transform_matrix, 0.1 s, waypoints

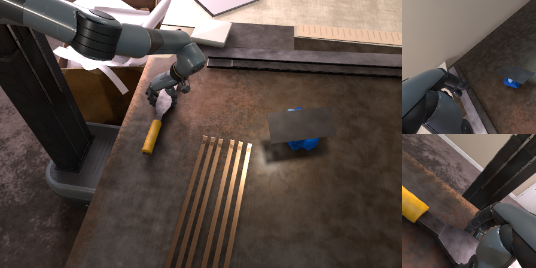R 424 -66 17, 0 0 -100, -100 1 0, 51, tips 16 14 124, 27 81 125, 6 81 125, -16 81 121. L 550 64 503, 0 0 -100, -100 0 0, 96, tips 17 13 122, 29 -106 123, 6 -107 125, -18 -107 121. Camera 687 -806 868, -10 59 -80, 99 17 -1
right matrix: -0.009 -1.000 0.001 0.424 -1.000 0.009 -0.001 -0.066 0.001 -0.001 -1.000 0.017; gripper: 0.051; thumb: 0.016 0.014 0.124; index: 0.027 0.081 0.125; middle: 0.006 0.081 0.125; ring: -0.016 0.081 0.121
left matrix: 0.001 -1.000 0.000 0.550 -1.000 -0.001 -0.001 0.064 0.001 0.000 -1.000 0.503; gripper: 0.096; thumb: 0.017 0.013 0.122; index: 0.029 -0.106 0.123; middle: 0.006 -0.107 0.125; ring: -0.018 -0.107 0.121

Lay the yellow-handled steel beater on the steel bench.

right matrix: -0.009 -1.000 0.002 0.424 -1.000 0.009 0.000 -0.066 0.000 -0.002 -1.000 0.017; gripper: 0.053; thumb: 0.016 0.013 0.124; middle: 0.006 0.082 0.125; ring: -0.016 0.082 0.121
left matrix: 0.001 -1.000 -0.001 0.550 -1.000 -0.001 -0.001 0.064 0.001 0.001 -1.000 0.503
